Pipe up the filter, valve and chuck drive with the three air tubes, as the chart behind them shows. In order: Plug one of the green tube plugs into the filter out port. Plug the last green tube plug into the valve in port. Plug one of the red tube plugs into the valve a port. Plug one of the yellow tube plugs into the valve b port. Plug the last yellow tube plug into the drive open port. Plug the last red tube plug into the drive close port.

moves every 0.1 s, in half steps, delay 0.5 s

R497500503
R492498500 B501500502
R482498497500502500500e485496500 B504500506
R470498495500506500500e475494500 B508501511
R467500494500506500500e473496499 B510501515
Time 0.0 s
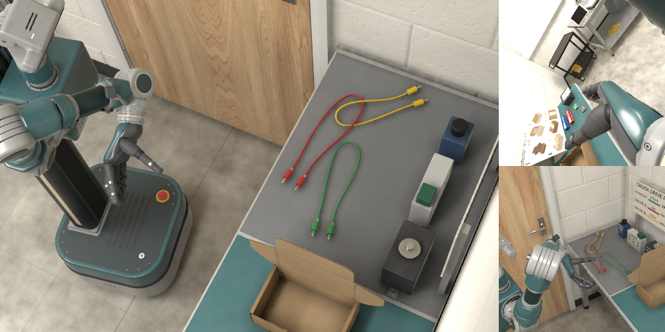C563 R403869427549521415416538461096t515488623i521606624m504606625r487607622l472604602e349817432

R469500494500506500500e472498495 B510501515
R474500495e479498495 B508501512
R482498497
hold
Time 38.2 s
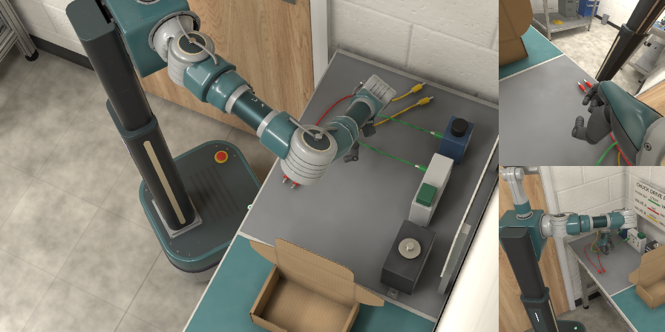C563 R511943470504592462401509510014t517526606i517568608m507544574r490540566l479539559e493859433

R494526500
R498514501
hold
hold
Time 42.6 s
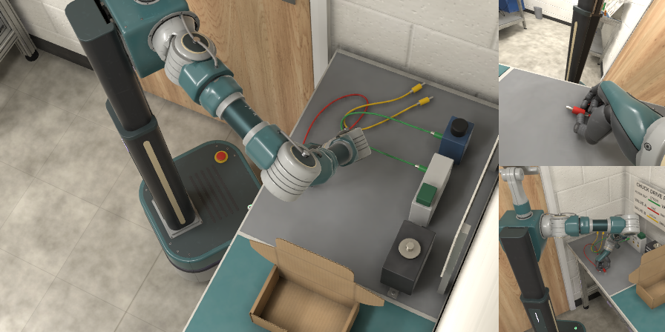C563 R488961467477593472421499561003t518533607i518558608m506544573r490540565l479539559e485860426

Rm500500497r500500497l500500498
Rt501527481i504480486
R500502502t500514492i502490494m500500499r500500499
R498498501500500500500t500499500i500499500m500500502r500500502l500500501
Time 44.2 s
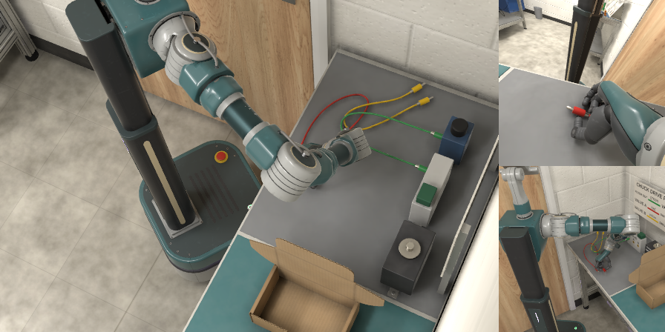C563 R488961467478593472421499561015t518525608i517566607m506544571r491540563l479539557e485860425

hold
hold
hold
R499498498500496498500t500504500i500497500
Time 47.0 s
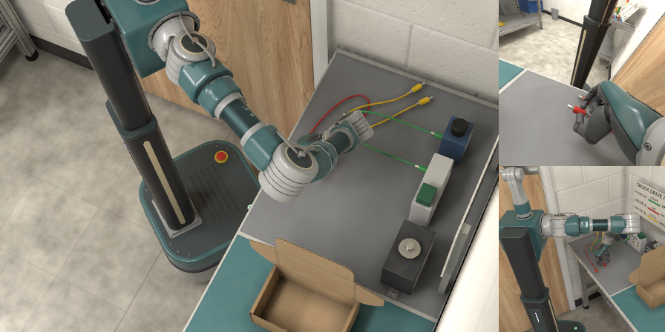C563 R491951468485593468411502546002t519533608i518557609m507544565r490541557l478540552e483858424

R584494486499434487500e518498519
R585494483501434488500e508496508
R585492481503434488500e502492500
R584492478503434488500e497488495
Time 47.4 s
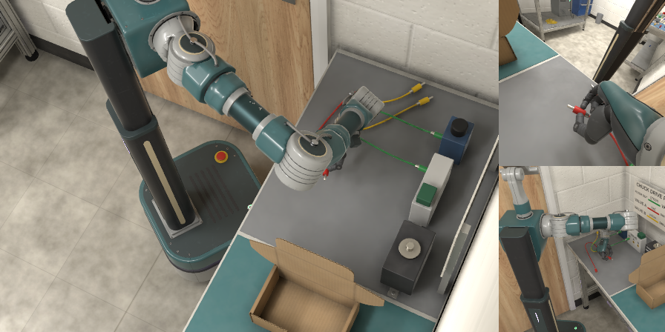C563 R508948467507592463401510504003t519533608i518557609m507545563r490542556l478541551e491859431

R582492478505434489500e489488487
R580496479505434489500
R571504479507440489500
R557514479506452491500
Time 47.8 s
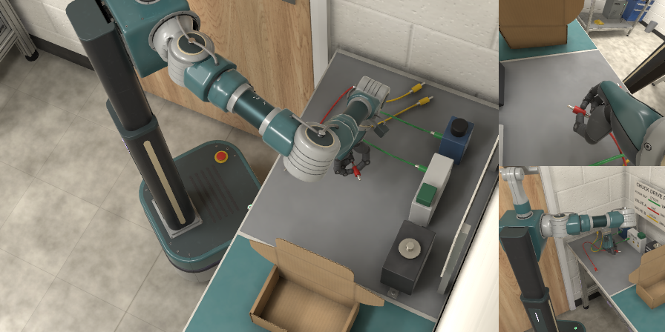C563 R526947465529591471410517461003t519533608i518557609m507545563r490542556l478541551e495859435

R539520483503466495500
R524520488
R512514493500494498500
hold
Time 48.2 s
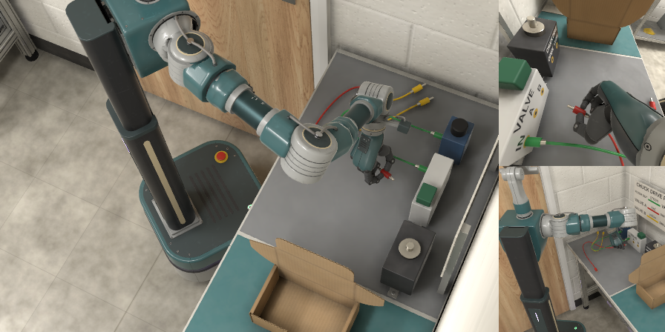C563 R544946461545589491437524426003t519533608i518557609m507545563r490542556l478541551e494857434

hold
hold
hold
R505498497503492505500
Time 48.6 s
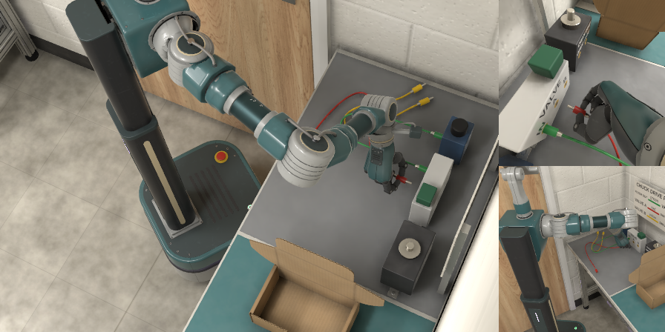C563 R552950459548588502453527416003t519533608i518557609m507545563r490542556l478541551e492857432

R512498493506484508500
R515496489506482510500
R513496489504484507500
hold
hold
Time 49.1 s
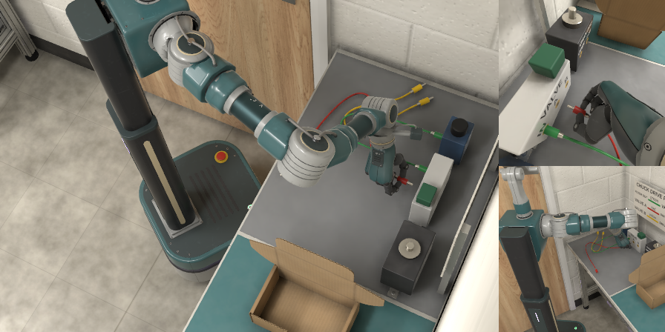C563 R552950458548588502454527416003t519533608i518557609m507545563r490542556l478541551e493857432

hold
R498498501
hold
hold
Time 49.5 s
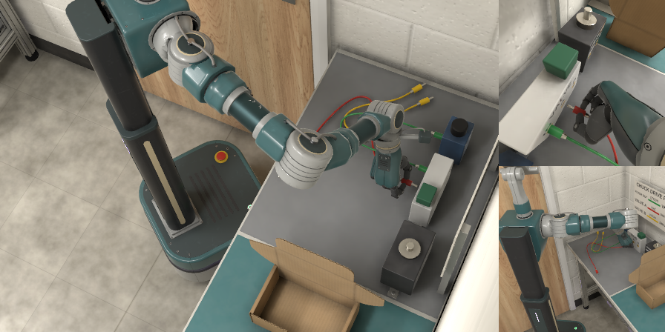C563 R555950457542590510461528412003t519533608i518557609m507545563r490542556l478541551e491857431

hold
hold
R500500498
R505500497
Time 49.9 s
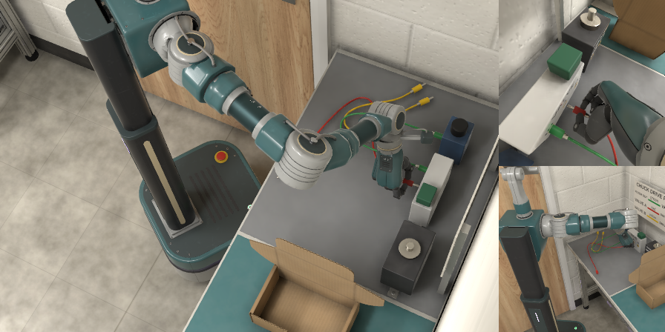C563 R555950456542590511462528412003t519533608i518557609m507545563r490542556l478541551e491857431

R507498496
R507498498
R507498496
R507498496
Rt501525481r500501500
hold
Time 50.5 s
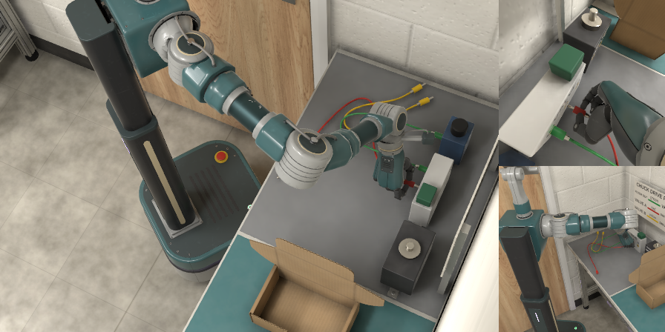C563 R556950456542590511462528412003t519533608i518557609m507545563r490542556l478541551e491857431

hold
R505498497
R509496496
R514496495
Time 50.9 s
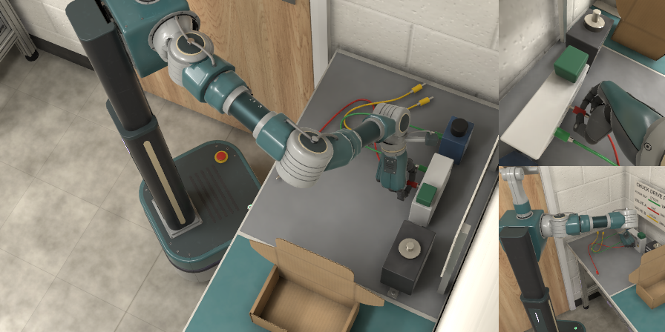C563 R557950455542590511462528412003t519533608i518557609m507545563r490542556l478541551e492857431

R513496497
R513496497
R513496497
R514496495
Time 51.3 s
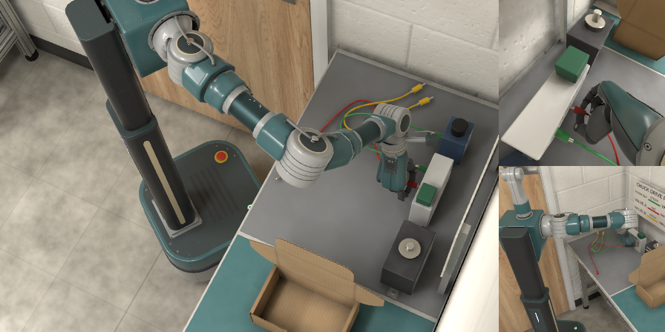C563 R558950455542590511462528412002t518534608i518557609m507545563r490543556l478541551e492857431

R516496496t503524483i506475480
R514498495
R514498495
R512498495
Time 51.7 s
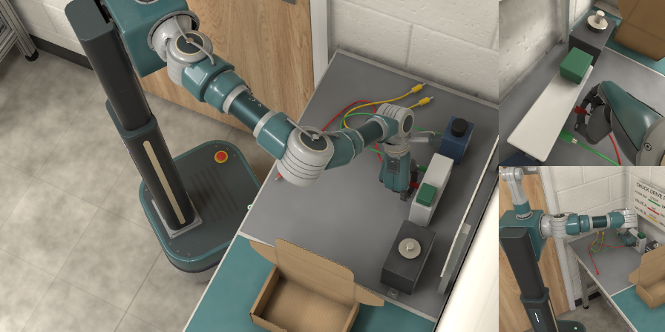C563 R559950455542590511462528412002t517534607i518558610m507545563r490543556l478541551e493857432

R510496494
R503496497
R496496501
hold
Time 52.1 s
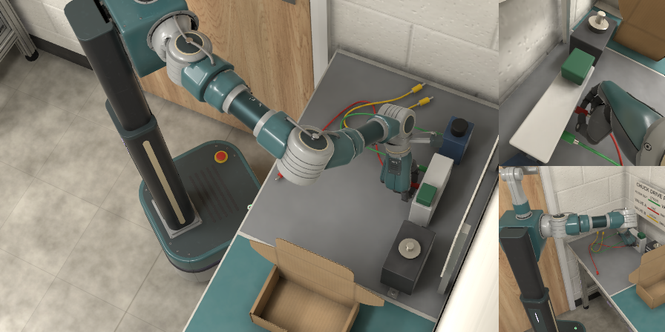C563 R560950454542590511462528412002t515535607i518558610m507545563r490543556l478541551e493857433

R496496501
hold
hold
Rt503513492i503486491
Rt499500500i500499500
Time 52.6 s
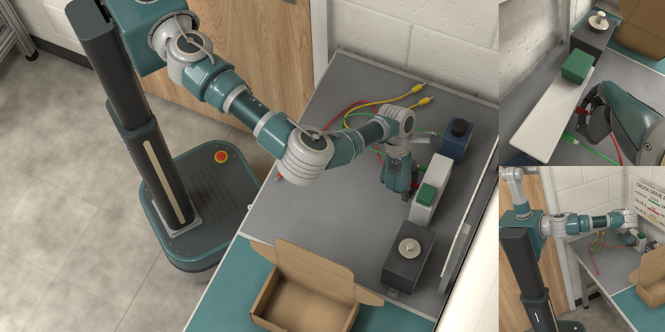C563 R560950454542590511462528412002t515535607i518558610m507545563r490543556l478541551e493857432

Rt500499500i500501500
Rt500498500i500502500
R498500501t500498499i500502499
Rt500497500i500503500
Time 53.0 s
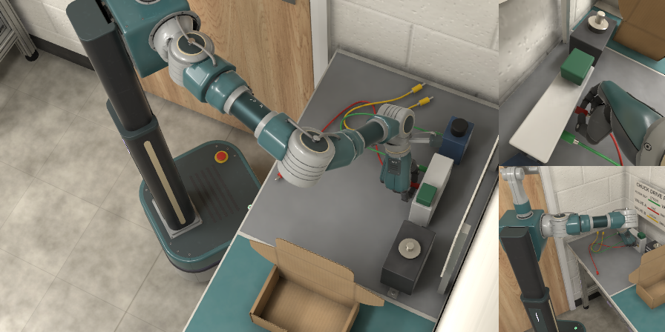C563 R560950454542590511462528412002t515534607i518558610m507545563r490543556l478541551e492857432

Rt500492501i499508499m500499504r500498503l500499501
Rt501494500m500498507r500497504l501498505
Rt502498499i500504498m500498507r500498507l500499504
Rt502502499i500501499m500500506
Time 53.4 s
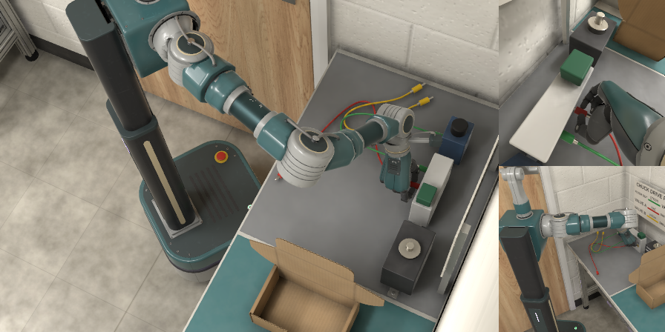C563 R560950454542590511462528412005t515532607i518559610m507545563r490543556l478541551e492857432

Rm499501504r500500504l500500502
hold
R496498501m500500502r500500502l501500502
Rm500500501
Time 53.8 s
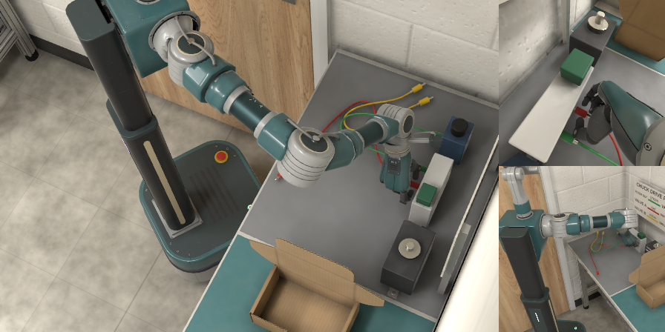C563 R560950454542590511462528412014t516525607i517567609m507543568r490541560l478540554e492857432

R493500504500502502500l500500502
R487500511501506502500
R482500514501508504500l500500501
R480500515501510504500l501499501
R482500512501508504500
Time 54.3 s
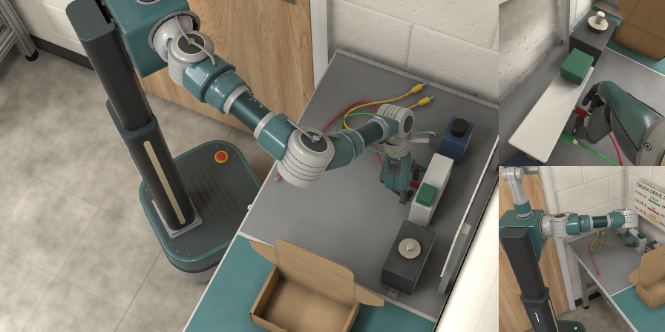C563 R559950454542590511462528412013t517527607i517567608m506543573r490540565l478540557e492857432

hold
hold
hold
Rt500503500i500497500
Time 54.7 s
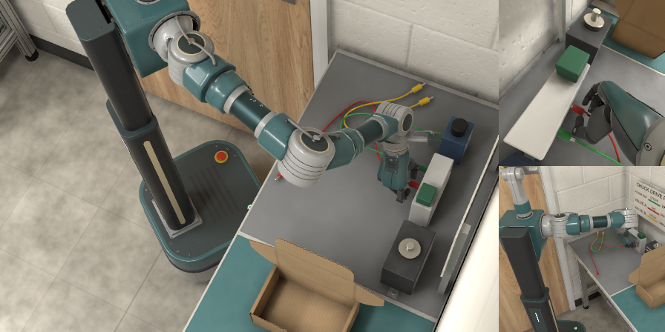C563 R558950456541591510459528413012t517528606i517567608m506543574r490540566l478540559e493857432

R496498501t500505500i501495500
Ri501495500
Ri501495500
Ri500495500
Rt500501500i500495500
